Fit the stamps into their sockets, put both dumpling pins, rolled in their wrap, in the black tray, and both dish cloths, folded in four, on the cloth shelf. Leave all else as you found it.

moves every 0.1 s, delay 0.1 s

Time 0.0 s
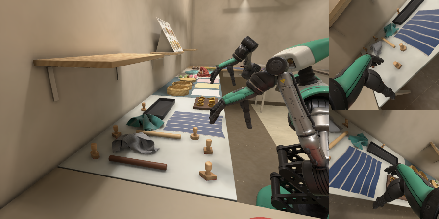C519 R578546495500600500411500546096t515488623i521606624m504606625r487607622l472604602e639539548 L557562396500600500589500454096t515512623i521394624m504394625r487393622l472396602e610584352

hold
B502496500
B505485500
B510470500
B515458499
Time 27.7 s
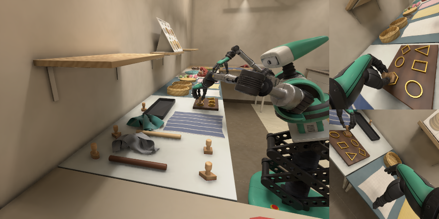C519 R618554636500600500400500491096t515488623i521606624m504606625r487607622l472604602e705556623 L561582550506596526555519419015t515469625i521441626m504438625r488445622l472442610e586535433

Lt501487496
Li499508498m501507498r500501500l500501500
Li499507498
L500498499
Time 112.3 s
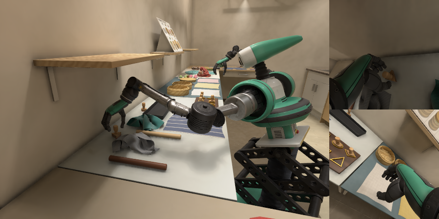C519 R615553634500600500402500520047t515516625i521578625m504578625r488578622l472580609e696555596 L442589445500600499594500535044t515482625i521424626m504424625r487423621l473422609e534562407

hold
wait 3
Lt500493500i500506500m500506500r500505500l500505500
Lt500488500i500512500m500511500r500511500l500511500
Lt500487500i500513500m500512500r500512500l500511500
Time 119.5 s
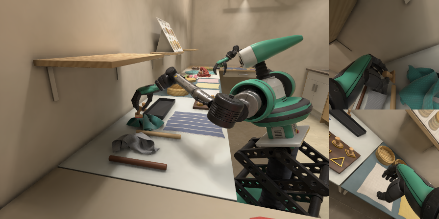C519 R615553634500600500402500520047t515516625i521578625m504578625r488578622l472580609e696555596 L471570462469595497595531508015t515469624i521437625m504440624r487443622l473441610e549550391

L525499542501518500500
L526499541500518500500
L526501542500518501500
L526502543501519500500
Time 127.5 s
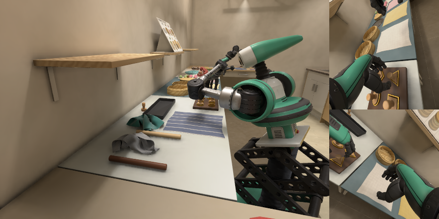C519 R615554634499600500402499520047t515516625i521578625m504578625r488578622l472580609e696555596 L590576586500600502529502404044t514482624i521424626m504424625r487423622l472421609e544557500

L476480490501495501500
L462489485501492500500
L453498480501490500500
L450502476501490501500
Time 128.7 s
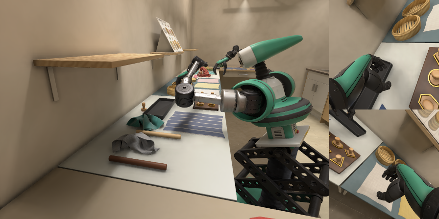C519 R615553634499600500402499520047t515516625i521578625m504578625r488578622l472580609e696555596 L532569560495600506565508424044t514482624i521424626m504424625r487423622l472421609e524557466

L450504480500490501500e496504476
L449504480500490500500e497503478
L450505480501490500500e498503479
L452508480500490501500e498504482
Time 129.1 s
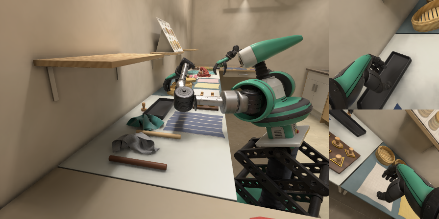C519 R615553634499600500402499520047t515516625i521578625m504578625r488578622l472580609e696555596 L510571551494600505575508435044t514482624i521424626m504424625r487423622l472421609e522558455

L452507480500490501500e499503485
L452508481500490500500e500503487
L453508481500491500500
L455511481500491500500
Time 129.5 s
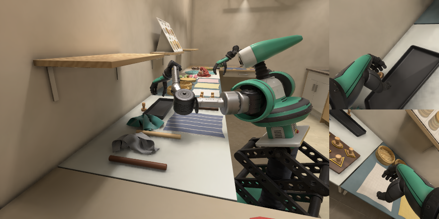C519 R615553634499600500402499520047t515516625i521578625m504578625r488578622l472580609e696555596 L488575543493600504584508446044t514482624i521424626m504424625r487423622l472421609e522560449

L458512484499492499500
L463512489498494497500
L470509494498496497500
L476507496498496497500
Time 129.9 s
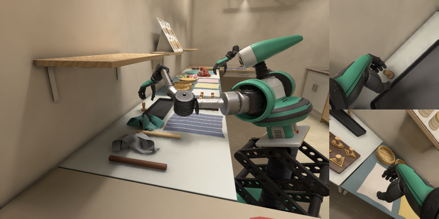C519 R615554634500600500402500520047t515516625i521578625m504578625r488578622l472580609e696555596 L471580536497600501589504455044t514482624i521424626m504424625r487423622l472421609e522561448

L484504498499497498500
L491503499499499499500
hold
L499500500500500500500
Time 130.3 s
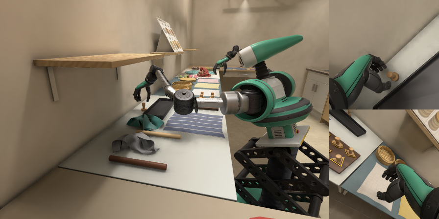C519 R615553634500600500402499520047t515516625i521578625m504578625r488578622l472580609e696555596 L465582536500600499591500458044t514482624i521424626m504424625r487423622l472421609e522561452

hold
hold
L501501500
L501503501
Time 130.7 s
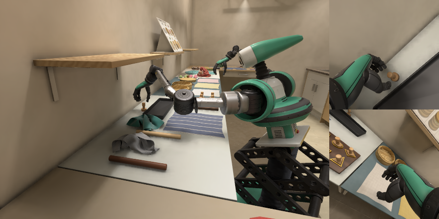C519 R615553634499600500402499520047t515516625i521578625m504578625r488578622l472580609e696555596 L465582536500600499591500458044t514482624i521424626m504424625r487423622l472421609e522561452

L500507502
L500510502
L500511502
L500510501
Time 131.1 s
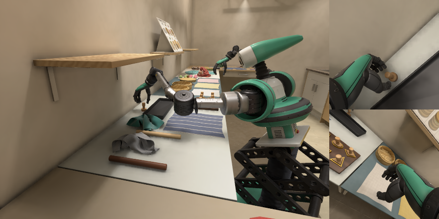C519 R615554634500600500402500520047t515516625i521578625m504578625r488578622l472580609e696555596 L465586536500600499591500458044t514482624i521424626m504424625r487423622l472421609e522562452

L501508501
L501505500
hold
hold
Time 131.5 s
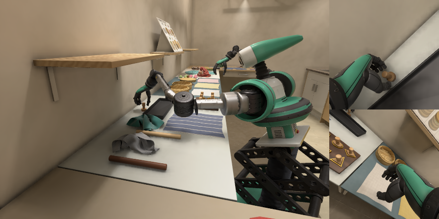C519 R615553634499600500402499520047t515516625i521578625m504578625r488578622l472580609e696555596 L465589537500600499591500458044t514482624i521424626m504424625r487423622l472421609e522564452

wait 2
Lt501497500i500504500m500503500r500503500l500504500
Lt501492500i500509500m500508500r500509500l500510500
Lt500488500i500513500m500512500r500512500l500513500
Lt500489500i500511500m500512500r500512500l500511500
Lt500492500m500505500r500505500l500505500
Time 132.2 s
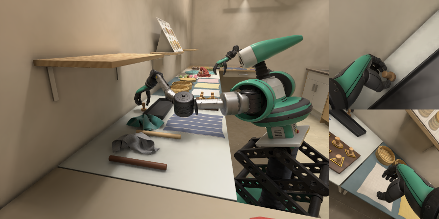C519 R615553634499600500402499520047t515516625i521578625m504578625r488578622l472580609e696555596 L465589537500600499591500458029t515476624i521432626m504431625r487431622l472430609e522564452

Lt500498500m500504500r500504500l500503500
Lt500501500i499502499m500501500r500503500l500503500
Lt500497499i499504499r500507500l500506500
hold
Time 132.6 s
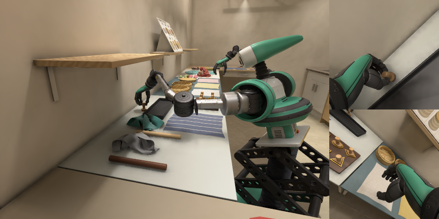C519 R615553634499600500402499520047t515516625i521578625m504578625r488578622l472580609e696555596 L465589537500600499591500458018t515470624i521438626m504438625r487438622l472436609e522564452

Lm500501499r500505500l501504500
Ll501503500
Lt501496499i500504499
Lm500501500l500501500
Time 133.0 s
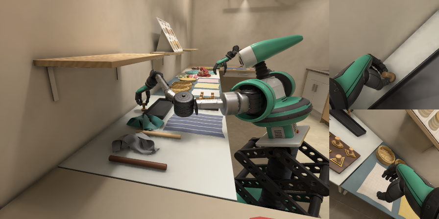C519 R615553634499600500402499520047t515516625i521578625m504578625r488578622l472580609e696555596 L465589537500600499591500458017t515470624i521439626m504439625r487444622l473442609e522564452

L500499500t501495499
L501496500e499495499
L502491500501500501500t500494499i500504499m500501500
L503484501501500502500i500505499m500502500
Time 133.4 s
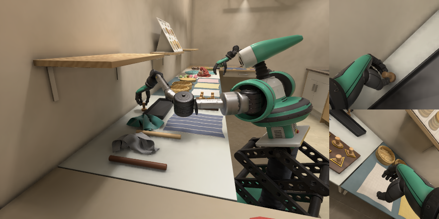C519 R615554634500600500402499520047t515516625i521578625m504578625r488578622l472580609e696555596 L465588537500600499591500458016t515470624i521439626m504439625r487445622l473443609e522563452

L506477502501500503500r500501500l500501500
L516474503501503503500m500503499
L526476505501507502500t501496499m500502499
L538481507501513501500i500503499
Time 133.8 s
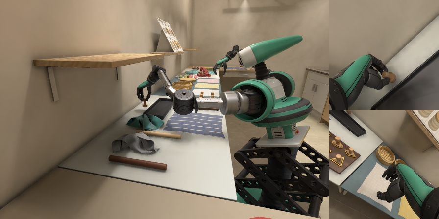C519 R615553634499600500402499520047t515516625i521578625m504578625r488578622l472580609e696555596 L468580538496600501590504457015t515469624i521439626m504440625r487446622l473444609e522560451

L548487508501517501500t501497499
L552489509501518500500m501501500e500499488
L553489508501519500500t500498500
L554488507501519500500t500497500
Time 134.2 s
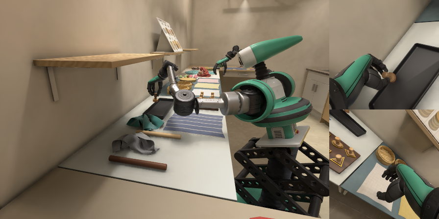C519 R615554634500600500402500520047t515516625i521578625m504578625r488578622l472580609e696555596 L487573542494600504578507438016t515470624i522440626m504440625r487446622l473444609e522560446

L554490506500519500500t500495499
L554491504500519500500t500496499
L554492503499518499500t500497499i499502499
L554494503499518499500i499502500e500496504
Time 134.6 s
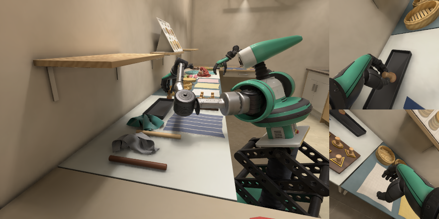C519 R615553634500600500402500520047t515516625i521578625m504578625r488578622l472580609e696555596 L511569544494600506557508418016t515470624i522440626m504440625r487446622l473444609e522560445

L555495503499519499500t501498500
L554495502498518499500
L553496502497518499500
L554497503497518499500
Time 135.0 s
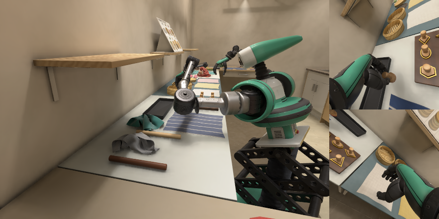C519 R615553634500600500402500520047t515516625i521578625m504578625r488578622l472580609e696555596 L534566546496600505533506406017t515471625i521440626m504440625r487446622l473444609e522559447

L555497503498518499500t500498499
L556496503498518499500
L557496502498517499500e504493526
L554498501498516499500e505493526
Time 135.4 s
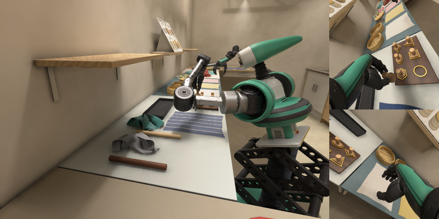C519 R615553634500600500402500520047t515516625i521578625m504578625r488578622l472580609e696555596 L558565547498600502507503400017t515471625i521440626m504440625r487446622l473444609e522558457

L547502501498515499500e506497524
L533513501498511499500
L518523500499506500500
L508528499
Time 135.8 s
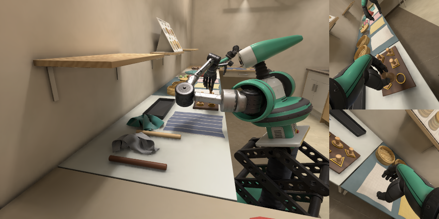C519 R615553634499600500402499520047t515516625i521578625m504578625r488578622l472580609e696555596 L578567548498600500486499401017t515471624i521440626m504440625r487446622l473444609e524556467

L503526499500501499500
L501520499
L500512500
hold
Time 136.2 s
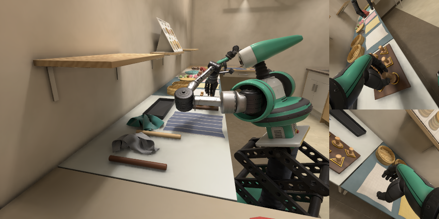C519 R615554634500600500402500520047t515516625i521578625m504578625r488578622l472580609e696555596 L580578547499600499483499401017t515471624i521440626m504440625r487446622l473444609e524562465

hold
L500500499
hold
hold
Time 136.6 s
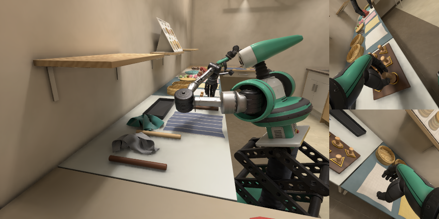C519 R615553634499600500402499520047t515516625i521578625m504578625r488578622l472580609e696555596 L580579547499600499483499401017t515471624i521440626m504440625r487446622l473444609e524563465

hold
L501501499501500501500
L501502499
L500502499502500500500
L500501500
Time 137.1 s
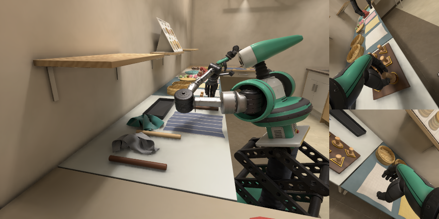C519 R615554634499600500402499520047t515516625i521578625m504578625r488578622l472580609e696555596 L581580547498600500483500401017t515471624i521440626m504440625r487446622l473444609e524563465

L500501500
L501501500
L501501500
L500502500
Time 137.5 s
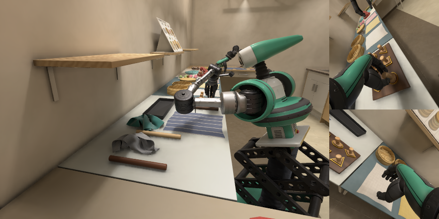C519 R615554634499600500402499520047t515516625i521578625m504578625r488578622l472580609e696555596 L581581547499600502483501401017t515471624i521440626m504440625r487446622l473444609e524564464

L499503499
L500504499
L501504500
L500505500
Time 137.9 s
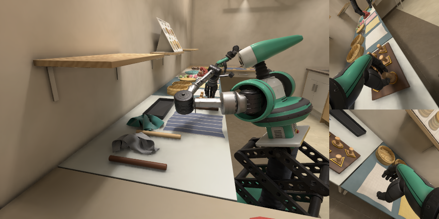C519 R615553634499600500402499520047t515516625i521578625m504578625r488578622l472580609e696555596 L581582547499600502483501401017t515471624i521440626m504440625r487446622l473444609e524565463

L500505500
L500504500
L500503500
hold
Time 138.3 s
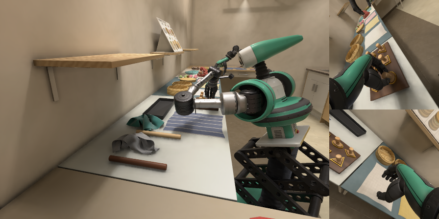C519 R615553634499600500402499520047t515516625i521578625m504578625r488578622l472580609e696555596 L581584547499600502483501401017t515472624i521440626m504440625r487446622l473444609e524566463

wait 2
Lt500499500i500501500m499500500
Lt500501500i500501500m500501500
Li500499500m500499500r500499500l500499500
Lt500502500i500498500m501498500r500498500l500498500
Lt500502500i500497500m500497500r500497500l500497500
Lt500503500i500496500m500496500r500496500l500496500
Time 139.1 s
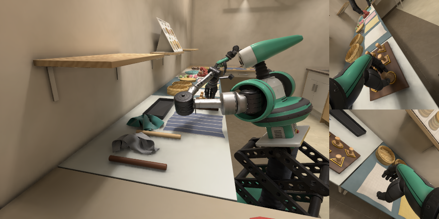C519 R615554634499600500402499520047t515516625i521578625m504578625r488578622l472580609e696555596 L581585547499600502483501401019t515473624i521439626m504439625r487445622l473443609e524566463

Lt500507500i500489500m500490500r500491499l501491500
Lt500511500i500486499m500487500r500481500l499486501
Lt500507500r500483500l499484500
Lt500503500l500488500
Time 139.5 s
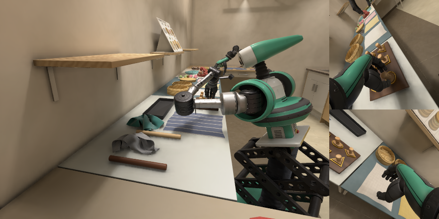C519 R615553634499600500402499520047t515516625i521578625m504578625r488578622l472580609e696555596 L581585547499600502483501401035t515480625i521429626m504430625r487435621l473434609e524566463

hold
hold
Ll500499500
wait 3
L500497500
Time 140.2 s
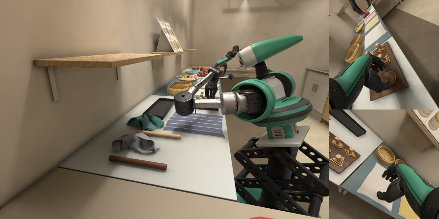C519 R615553634499600500402499520047t515516625i521578625m504578625r488578622l472580609e696555596 L581585547499600502483501401044t515483625i521423625m504424625r487424622l473422609e524566463

L500493499
L500487500
L500482500
L500476500e500485505
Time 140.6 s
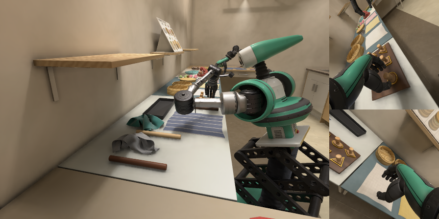C519 R615553634500600500402499520047t515516625i521578625m504578625r488578622l472580609e696555596 L580581547499600502483501401044t515483625i521423625m504424625r487424622l473422609e524565464

L501471500
L501469500
L501468499
L501473499
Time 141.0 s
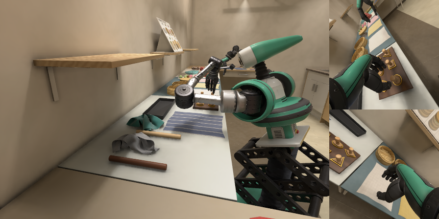C519 R615553634499600500402499520047t515516625i521578625m504578625r488578622l472580609e696555596 L581568547499600501483501401044t515483625i521423625m504424625r487424622l473422609e524558467

L501479500
L500486500
L500491500
L499495500
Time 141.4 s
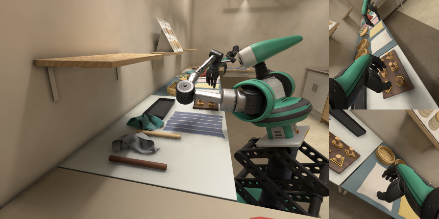C519 R615554634499600500402499520047t515516625i521578625m504578625r488578622l472580609e696555596 L581560547499600501483501401044t515483625i521423625m504424625r487424622l473422609e525554469

hold
L500500499
hold
B500501501
B498505508
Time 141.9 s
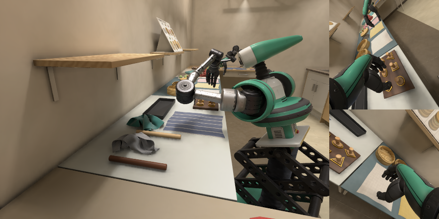C519 R615554634499600500402499520047t515516625i521578625m504578625r488578622l472580609e696555596 L581559547499600502483501401044t515483625i521423625m504424625r487424622l473422609e525553469

B494513520
B490523534
B486531547
B482537558
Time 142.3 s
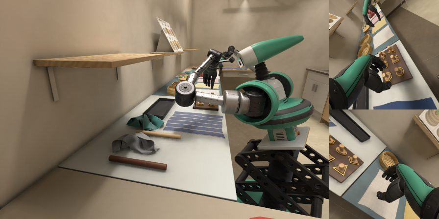C519 R600554624499600500401499512047t515516625i521578625m504578625r488578622l472580609e686555593 L572560535498600501491501400044t515483625i521423625m504424625r487424622l473422609e523553456

B479542566
B477545571
B477545573
L501499499 B478544572
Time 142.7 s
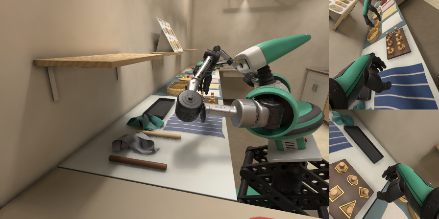C519 R563554589500600500400500492047t515516625i521578625m504578625r488578622l472580609e656555578 L554560496498600501511501401044t515483625i521423625m504424625r487424622l473422609e522553412

B479542566
B482537558
B486530548
B490522535
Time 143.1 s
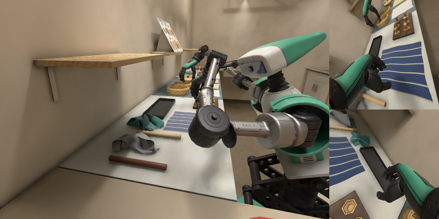C519 R537553551500600500404500473047t515516625i521578625m504578625r488578622l472580609e628555557 L546559458498600501530502405044t515483625i521423625m504424625r487424622l473422609e531553368

B494514521
hold
hold
hold
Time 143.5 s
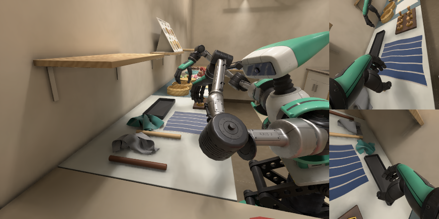C519 R531553540500600500405500468047t515516625i521578625m504578625r488578622l472580609e620555548 L545559447498600501535502406044t515483625i521423625m504424625r487424622l473422609e536553352

hold
hold
hold
hold
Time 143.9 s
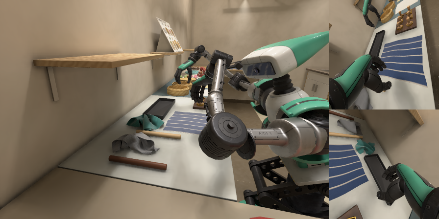C519 R531553540499600500405499468047t515516625i521578625m504578625r488578622l472580609e620555548 L545559447498600501535501406044t515483625i521423625m504424625r487424622l473422609e536553352

R500501497500499500500t500501500i500498500m500499500r500499500l500498500 L498500498500501500500
R499502491500497500500t501505500 L496501493500502500500
R497504481500495500500t500501500 L491502486500503500500
R494507473500492500500m500499500 L486503481500505500500
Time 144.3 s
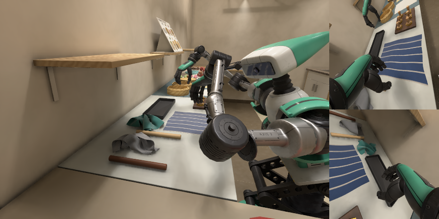C519 R530554537499600500406499465043t515518625i521576625m504577625r488577622l472579609e620555548 L543560446498600501533501406044t515483625i521423625m504424625r487424622l473422609e536554351

R492509465500490500500t500499500 L479506476500507500500
R491511460500488500500 L474509472500508500500
R491511457500487500500 L473511470499508499500
R492511456500486500500 L474511469499509499500
